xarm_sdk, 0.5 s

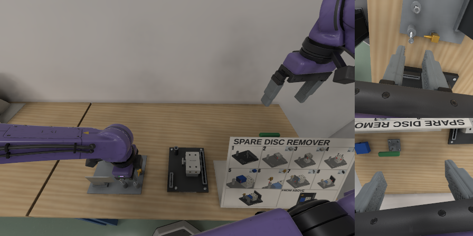R 353 -383 383, 0 0 -100, 10 99 0, 94. L 350 84 135, 0 0 -100, 97 -26 0, 30. Base. Camera 125 -19 659, 63 -16 -76, -24 -97 0
right.set_servo_cartesian([352.8, -382.6, 382.8, 179.9, 0.2, 174.0])
right.set_gripper_position(850)
left.set_servo_cartesian([350.1, 84.2, 134.8, -180.0, 0.0, 75.1])
left.set_gripper_position(269)
base.move(0.0, 0.0, 0.0)

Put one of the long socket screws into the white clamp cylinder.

right.set_servo_cartesian([353.0, -383.0, 382.7, 180.0, 0.2, 174.0])
left.set_servo_cartesian([345.8, 96.6, 119.1, -180.0, 0.0, 74.9])
